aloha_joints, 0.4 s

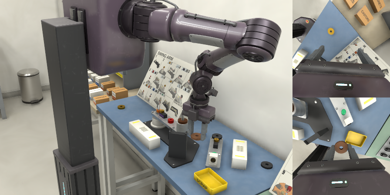R joints 85 66 -124 131 -60 -26 -46, 273 -239 167, 0 0 -100, 25 -97 0, 41. L joints 92 77 -113 96 -69 -2 52, 417 445 208, 0 0 -100, 83 55 0, 110. Torso joints 921. Base. Camera -475 -977 772, 53 75 -40, 82 -58 -1
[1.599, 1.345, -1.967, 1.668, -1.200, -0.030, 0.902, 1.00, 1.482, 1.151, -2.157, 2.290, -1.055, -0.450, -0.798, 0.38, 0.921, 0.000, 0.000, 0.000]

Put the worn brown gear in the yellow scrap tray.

[1.601, 1.341, -1.966, 1.664, -1.204, -0.028, 0.902, 1.00, 1.353, 1.374, -2.166, 2.133, -0.862, -0.435, -1.094, 0.29, 0.920, 0.000, 0.000, 0.000]
